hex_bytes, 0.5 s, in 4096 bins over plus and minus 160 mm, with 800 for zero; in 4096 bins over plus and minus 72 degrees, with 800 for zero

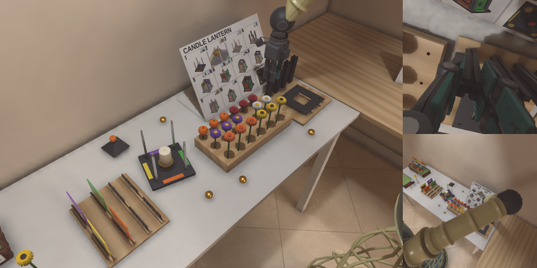R 279 749 1032, 0 100 0, 71 0 71, 21. Base. Camera 878, 0 73 69, 100 0 0

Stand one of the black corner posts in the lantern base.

8048055FE800800800FF0800800800
